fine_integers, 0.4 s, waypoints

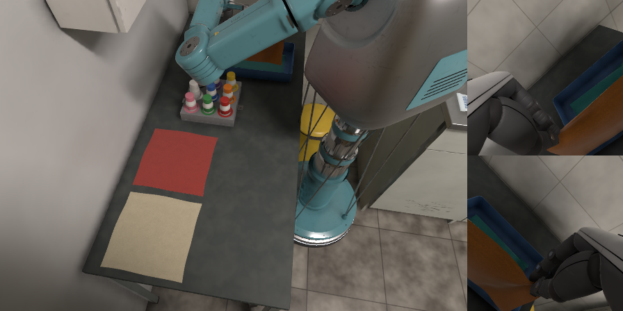R 344 109 230, -2 -3 -100, 84 -53 0, 0, tips 15 39 126, 24 50 125, 4 50 127. L 449 268 241, 2 0 -100, -85 53 -1, 0, tips 11 -34 123, 19 -40 121, 5 -47 125. Base. Camera -419 647 885, 49 -23 -84, -42 -91 0
34401,10937,22996,27393,15079,-479,0,1496,3924,12556,2418,5024,12520,440,5041,12671,44867,26762,24050,-15159,27357,-123,0,1147,-3446,12328,1912,-3961,12142,528,-4666,12487,0,0,0

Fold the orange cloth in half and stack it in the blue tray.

34369,10914,19313,27393,15075,-483,42,1728,6526,11493,1992,3723,11909,466,3964,12181,44828,26744,20352,-15155,27362,-120,0,1678,-5169,11709,1925,-3421,11916,512,-4096,12145,-12,9,3
